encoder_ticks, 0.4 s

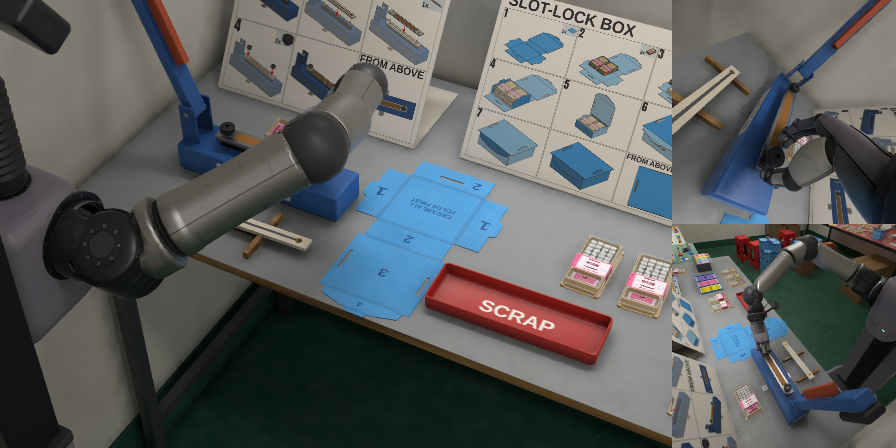R joints 125 43 36 82 -20 -53 -76, 540 -168 99, 0 0 -100, 23 97 0, 38, tips 13 14 104, 20 64 105, 5 65 105, -8 34 55. Torso joints 692. Camera -685 -938 1239, 64 38 -67, 49 -87 -3
3472,2536,2454,2976,1821,1448,1180,38,13,14,104,20,64,105,5,65,105,-8,34,55,692

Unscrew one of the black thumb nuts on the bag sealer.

3653,2457,2232,3181,1822,1800,1584,38,13,14,104,20,65,105,5,65,105,-8,33,56,692
